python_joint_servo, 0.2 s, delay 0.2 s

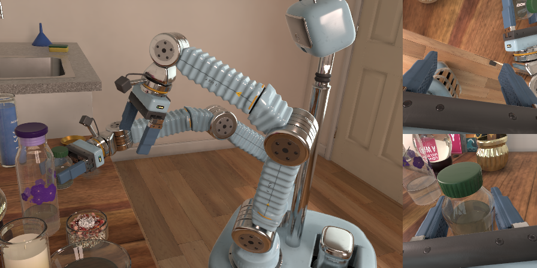R joints -52 64 -13 51 85 31 86, 544 432 838, 23 96 -16, 97 -23 2, 62. L joints 2 -18 5 84 -25 93 -129, 341 379 960, 33 11 -94, 80 -55 22, 94. Torso joints 254. Camera -99 1082 1303, 34 -87 -37, -92 -38 6
right.servo_j([-0.908, 1.114, -0.230, 0.882, 1.491, 0.538, 1.494])
right.gripper.move(0.062)
left.servo_j([0.034, -0.308, 0.087, 1.461, -0.430, 1.631, -2.252])
left.gripper.move(0.094)
torso.move(0.254)

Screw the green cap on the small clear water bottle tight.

right.servo_j([-0.909, 1.152, -0.230, 0.850, 1.481, 0.532, 1.528])
right.gripper.move(0.053)
left.servo_j([0.042, -0.320, 0.087, 1.468, -0.424, 1.639, -2.221])
